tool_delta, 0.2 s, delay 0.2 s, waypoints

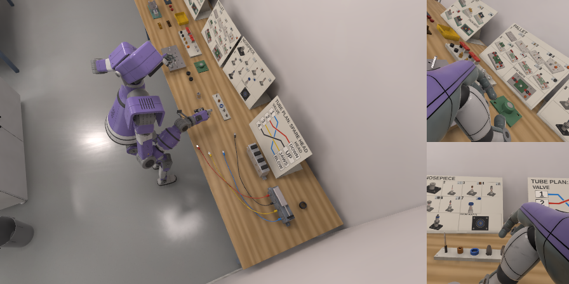R -24 1399 928, 26 71 65, 90 -42 10, 50, tips 15 0 125, 15 86 121, 6 43 75, -10 41 66. L -241 1368 1328, 90 44 -9, -10 2 -99, 16, tips 17 -25 106, 17 -69 108, 6 -43 74, -10 -40 66. Base. Camera 1514, 2 89 45, 100 -2 0

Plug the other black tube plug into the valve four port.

R412556498515486522475t501518482i502483486m500500500r500500500 L500500500500500499501t500501500i501499500m500500499r500500499 B500500500
